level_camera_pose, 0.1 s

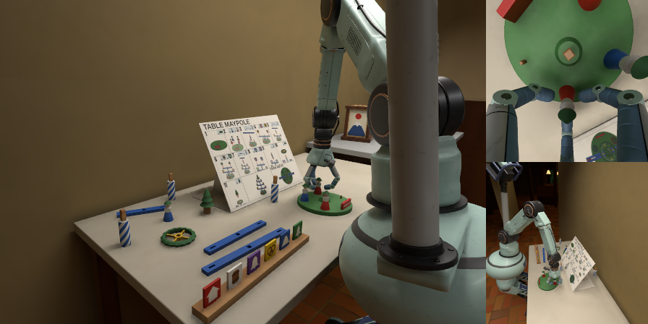R 275 359 983, 0 100 0, -92 0 38, 40, tips 0 -28 133, 24 14 132, -24 14 132. Base. Camera 393, 1 26 96, 100 -2 0
R569590496500600500408500538040t500500500i500500500m500500500 B500500500

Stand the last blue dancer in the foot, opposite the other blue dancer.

R569584495500600500408500538040i501501500
